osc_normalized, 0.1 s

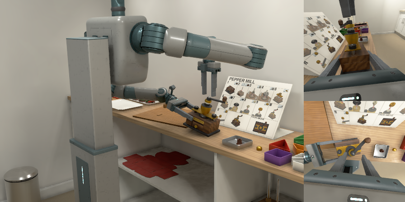R 513 -121 225, 0 0 -100, -9 -100 0, 60. L 503 -39 88, 18 -92 -35, -98 -19 0, 100. Base. Camera -842 -1400 607, 59 78 -22, 79 -61 -3

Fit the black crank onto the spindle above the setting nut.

[0.000, 0.000, 0.000, 0.000, 0.000, 0.000, 0.06, -0.003, 0.006, -0.008, -0.023, -0.002, 0.000, -0.25, 0.000, 0.000, 0.000]
